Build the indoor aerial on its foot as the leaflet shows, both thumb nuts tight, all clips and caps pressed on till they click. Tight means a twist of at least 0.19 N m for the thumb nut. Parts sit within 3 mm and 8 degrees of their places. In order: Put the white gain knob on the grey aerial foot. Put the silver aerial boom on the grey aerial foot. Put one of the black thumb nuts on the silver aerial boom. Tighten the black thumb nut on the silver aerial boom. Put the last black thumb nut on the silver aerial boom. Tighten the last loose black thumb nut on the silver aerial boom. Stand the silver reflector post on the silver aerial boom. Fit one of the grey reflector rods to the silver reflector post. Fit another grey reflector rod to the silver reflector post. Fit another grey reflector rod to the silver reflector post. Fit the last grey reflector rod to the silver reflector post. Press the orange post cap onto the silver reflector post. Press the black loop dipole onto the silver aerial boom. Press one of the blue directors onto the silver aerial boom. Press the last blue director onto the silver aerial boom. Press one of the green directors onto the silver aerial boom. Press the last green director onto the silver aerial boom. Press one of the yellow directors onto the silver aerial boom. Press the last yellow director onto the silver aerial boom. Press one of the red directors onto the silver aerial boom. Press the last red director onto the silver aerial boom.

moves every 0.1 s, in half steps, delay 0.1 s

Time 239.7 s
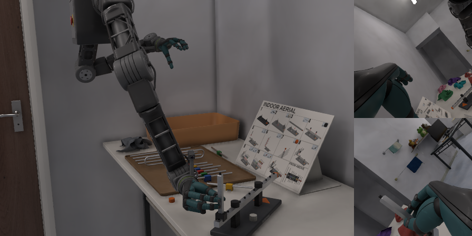C512 R521619523580509440440502420007t519535624i525556626m507557625r490543556e464537578 L495538744542571443458571557096t515512623i521394624m504394625r487393622e384551783

R495488510
R497482506
R500484500
R502492498i497489496
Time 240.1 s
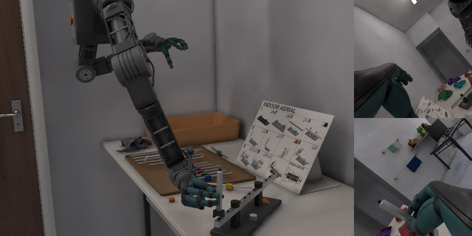C512 R520617524580510440440502420007t516534624i524555626m506557625r490543556e463533574 L495537744542571443458571557096t515512623i521394624m504394625r487393622e384551783

hold
hold
R498506504511502493500
R495512508519504486500
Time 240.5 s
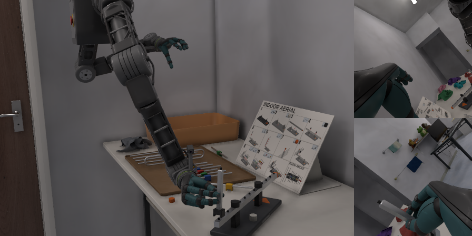C512 R520617525580510440440508421007t516534624i524555626m506557625r490543556e463532573 L495537744542571443458571557096t515512623i521394624m504394625r487393622e384551783

R495514506
R500512502504502496500
R500510502
R500508500
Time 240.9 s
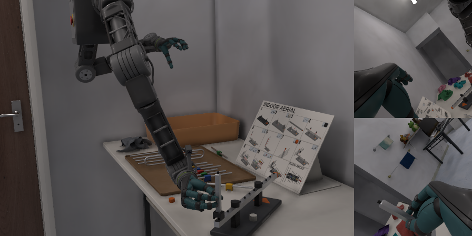C512 R520620526579510440439513422007t516534624i524555626m506557625r490543556e463533574 L495537744542571443458571557096t515512623i521394624m504394625r487393622e384551783

R500508498
R500508500
hold
hold
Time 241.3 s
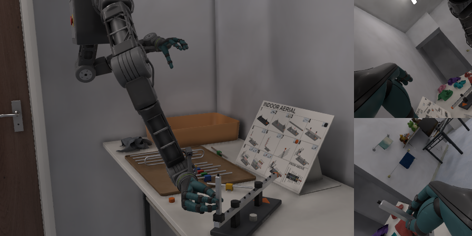C512 R520621525579510440439513422007t515534624i524555626m506557625r490543556e463535575 L495537744542571443458571557096t515512623i521394624m504394625r487393622e384551783

hold
hold
R500504500
R500506500
R500508500
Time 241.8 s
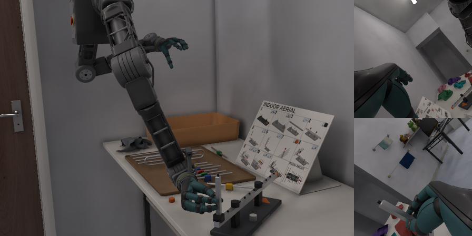C512 R520621525579510440439513422007t516534624i524555626m506557625r490543556e463535576 L495537744542571443458571557096t515512623i521394624m504394625r487393622e384551783

R500510502t498521492i498489495m500489494
hold
hold
hold
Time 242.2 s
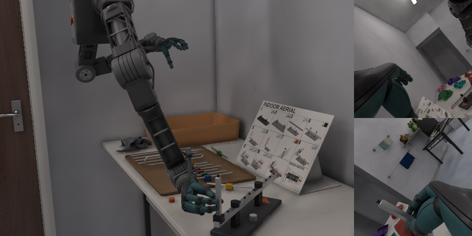C512 R520622525579510440439513422007t516534624i525554625m507557625r490543556e463536576 L495538744542571443458571557096t515512623i521394624m504394625r487393622e384551783

R500502502t498511497i498495498m499495498
R498498504t499500500i499500500m499500500
R486490517t500498500i500502500m500502500
R477484534504500500500t500496500i501504500m501504500
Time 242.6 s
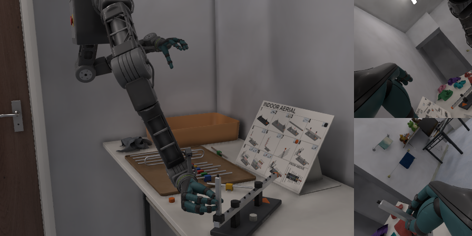C512 R518620527579511440439513422011t516532624i524557626m507559625r490543556e462534575 L495538744542571443458571557096t515512623i521394624m504394625r487393622e384551783

R470484565522504500500t500494500i501511500m500506499r500499502
R471486592540508502500t500496500i500509500m500505500r500499505
R475488616550514503500i499505500m499503500r500499505
R474492630554516505500r500499506
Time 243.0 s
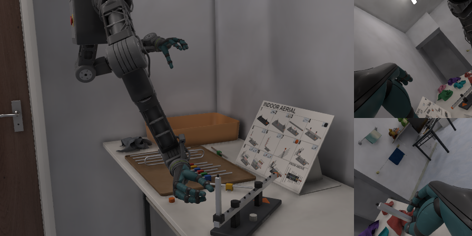C512 R512618544576526440435531431023t516528624i525566626m507565625r490541560e461523566 L495538744542571443458571557096t515512623i521394624m504394625r487393622e384551783

R475496636554520505500t499500500r500499505
R477496634552522505500r500499504e497486492
R479498635548524504500
R477500634546526504500r500500501
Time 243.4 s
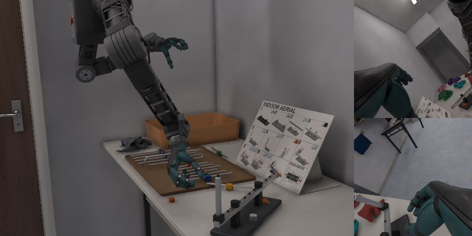C512 R507618573565551444425549457023t515528624i524566626m506565625r490540565e460519563 L495537744542571443458571557096t515512623i521394624m504394625r487393622e384551783

R479500635544528506500
R479500637542530506500
R481502637539532508500
R481502635537532508500
